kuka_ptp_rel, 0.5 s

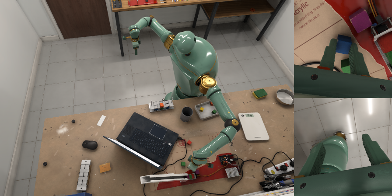R joints 137 88 -96 128 -126 136 8, 397 -392 912, 0 0 -100, -29 -96 0, 68. L joints 106 87 -89 80 123 -105 -36, 465 615 792, 0 0 -100, 88 47 0, 24. Torso joints 141. Base. Camera 846 708 2036, -24 -47 -85, -89 45 0

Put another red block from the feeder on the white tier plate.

R: PTP_REL {A1 -0.01, A2 0.18, A3 -0.01, A4 0.04, A5 -0.04, A6 -0.01, A7 -0.13}
L: PTP_REL {A1 0.54, A2 0.28, A3 0.57, A4 0.48, A5 0.41, A6 -1.28, A7 0.78}
L: GRIP(35.8)
